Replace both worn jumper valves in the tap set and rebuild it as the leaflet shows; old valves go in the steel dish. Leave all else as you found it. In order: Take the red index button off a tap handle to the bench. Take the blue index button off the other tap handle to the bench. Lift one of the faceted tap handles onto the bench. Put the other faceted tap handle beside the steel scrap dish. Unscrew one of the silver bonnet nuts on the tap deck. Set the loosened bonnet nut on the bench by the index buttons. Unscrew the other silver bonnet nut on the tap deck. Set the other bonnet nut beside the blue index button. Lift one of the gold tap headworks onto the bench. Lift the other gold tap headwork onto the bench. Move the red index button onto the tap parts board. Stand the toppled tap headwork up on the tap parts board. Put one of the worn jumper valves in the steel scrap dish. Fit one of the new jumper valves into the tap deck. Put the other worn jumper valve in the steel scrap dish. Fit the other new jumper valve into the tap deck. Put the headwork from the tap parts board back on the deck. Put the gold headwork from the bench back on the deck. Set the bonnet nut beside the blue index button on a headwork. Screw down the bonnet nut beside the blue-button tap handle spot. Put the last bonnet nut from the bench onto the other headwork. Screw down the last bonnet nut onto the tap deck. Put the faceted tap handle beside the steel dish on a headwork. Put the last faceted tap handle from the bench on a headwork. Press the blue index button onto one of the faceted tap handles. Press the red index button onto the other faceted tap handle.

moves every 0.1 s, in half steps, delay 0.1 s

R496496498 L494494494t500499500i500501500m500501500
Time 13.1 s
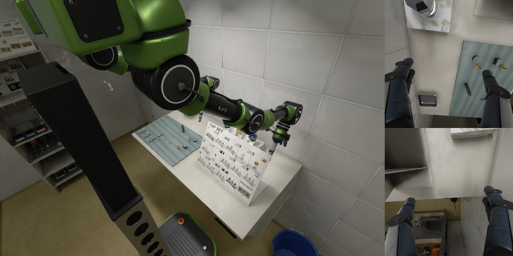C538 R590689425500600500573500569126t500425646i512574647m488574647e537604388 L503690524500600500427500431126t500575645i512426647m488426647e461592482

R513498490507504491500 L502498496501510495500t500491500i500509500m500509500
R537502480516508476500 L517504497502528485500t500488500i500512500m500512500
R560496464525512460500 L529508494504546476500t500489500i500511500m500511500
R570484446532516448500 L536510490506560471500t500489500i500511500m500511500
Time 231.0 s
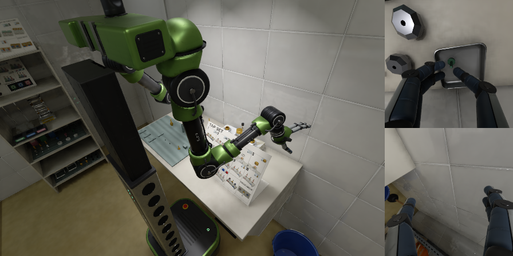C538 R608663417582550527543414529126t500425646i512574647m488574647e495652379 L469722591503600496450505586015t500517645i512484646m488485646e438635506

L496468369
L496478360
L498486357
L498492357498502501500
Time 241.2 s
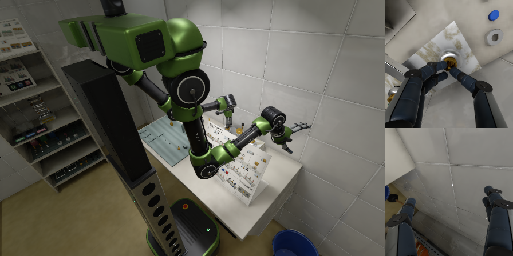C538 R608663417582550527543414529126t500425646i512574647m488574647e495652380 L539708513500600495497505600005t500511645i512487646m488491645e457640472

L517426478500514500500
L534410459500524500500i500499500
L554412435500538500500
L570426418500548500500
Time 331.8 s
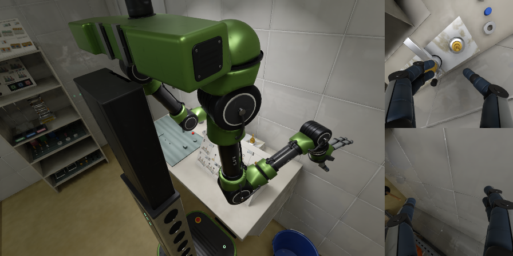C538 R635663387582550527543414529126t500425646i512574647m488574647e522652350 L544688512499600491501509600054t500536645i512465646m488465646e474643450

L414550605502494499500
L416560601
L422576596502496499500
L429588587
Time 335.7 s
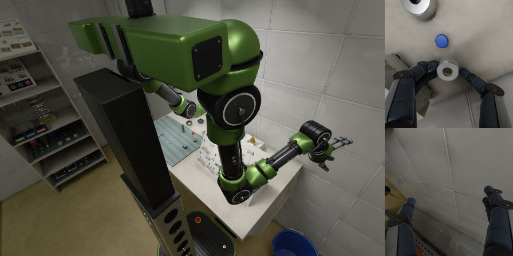C538 R635663387582550527543414529126t500425646i512574647m488574647e521652350 L521731541501600491497509600039t500528645i512473646m488471646e472637468

Lt500501500i500499500m500504500
Lt500501500m500500501
L499496498t500494498i500506499m500503499
L499480498t500488497i500510498m500507498
L500456496t500492498i500507498m500505498
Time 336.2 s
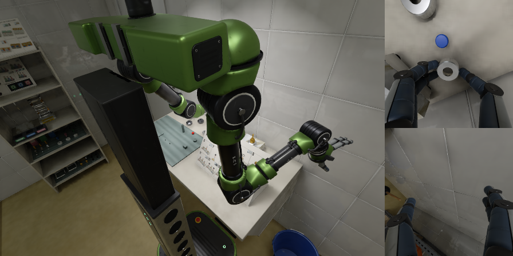C538 R635663387582550527543414529126t500425646i512574647m488574647e521652350 L521731541501600491497509600036t500527645i512473647m488474646e472637468

L504418491t500492498i500507498m500506499
L509388480t500491498i500509498m500507499
L521368469500502500500t500489497i500510498m500508498
L531362454t500487496i500511497m500509497
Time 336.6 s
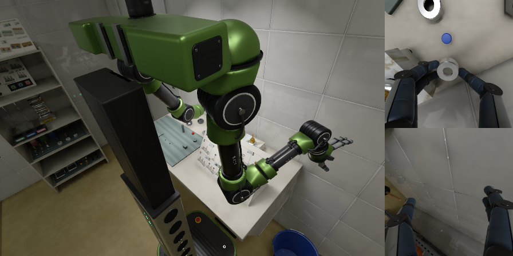C538 R635663387582550527543414529126t500425646i512574647m488574647e521652350 L522719540501600491496509600034t500525645i512474646m488474646e469640464

L544368437t500486496i500512497m500511497
L556378422498504501500t500485495i500513496
L567392409
L575406399498504501500
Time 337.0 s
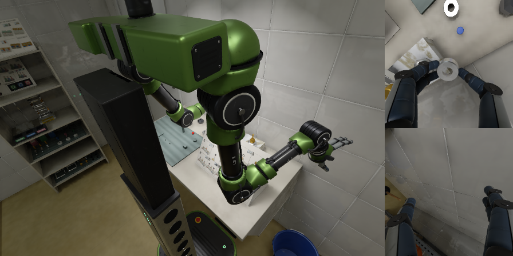C538 R635663387582550527543414529126t500425646i512574647m488574647e521652350 L529699531501600492498508600033t500525645i512474646m488475646e468643457

L580422389500504500500
L586436383500506500500
L589452379500506500500
L589464377498506501500
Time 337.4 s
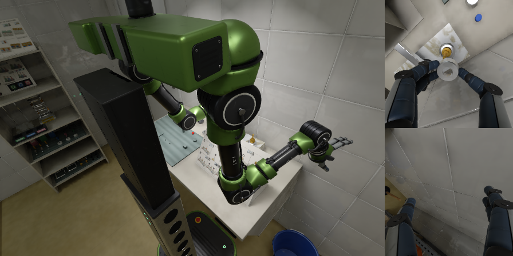C538 R635663387582550527543414529126t500425646i512574647m488574647e522652350 L542688514500600492500508600033t500525645i512474646m488475646e471643452

L593476375498506501500
L593486375498506501500
L593498375
L591512376500504500500
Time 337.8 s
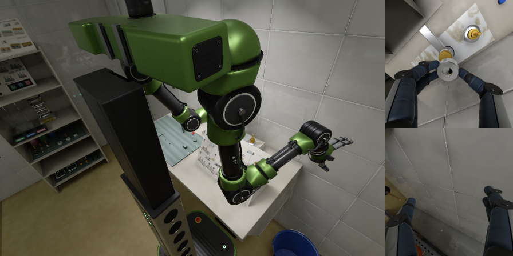C538 R635663387582550527543414529126t500425646i512574647m488574647e521652350 L557684495499600492504508600033t500525645i512474646m488475646e478642447

L586534383500504500500
L576554397
L554578426
L528594458499502498500
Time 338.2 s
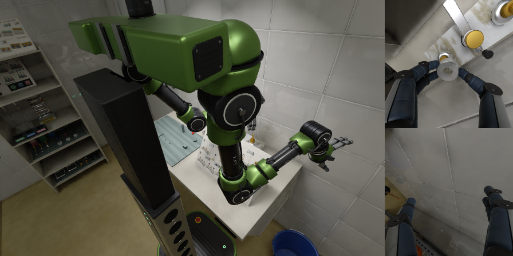C538 R635663387582550527543414529126t500425646i512574647m488574647e521652350 L570690478499600492505508600033t500525645i512474646m488475646e486639442

L509592480
L500576493499498498500
L496550498499478498500
L496524500499452498500
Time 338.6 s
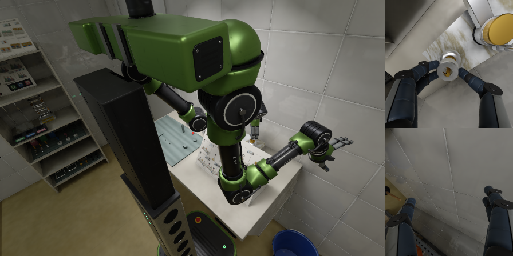C538 R635663387582550527543414529126t500425646i512574647m488574647e522652350 L573703474499600492505508600033t500525645i512474646m488475646e489637440

L496508500501416497500
L496500500502386499500
L493498500500366500500
L493496500501358502500
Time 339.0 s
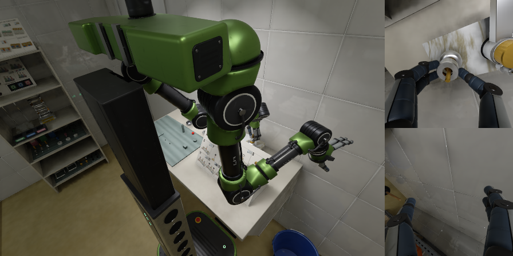C538 R635663387582550527543414529126t500425646i512574647m488574647e521652350 L573706474504600492462509592033t500525645i512474646m488475646e493634441

L491496501501370502500
L492496502501392502500
L492496502501428502500
hold
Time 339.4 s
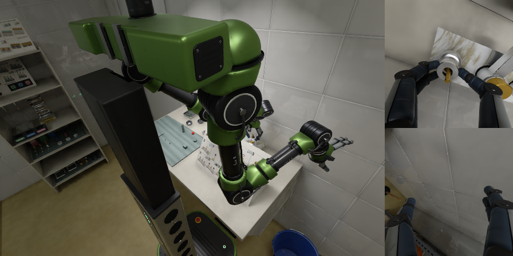C538 R635663387582550527543414529126t500425646i512574647m488574647e521652350 L572706474508600496413509549033t500525645i512474646m488475646e502626445

hold
hold
hold
hold
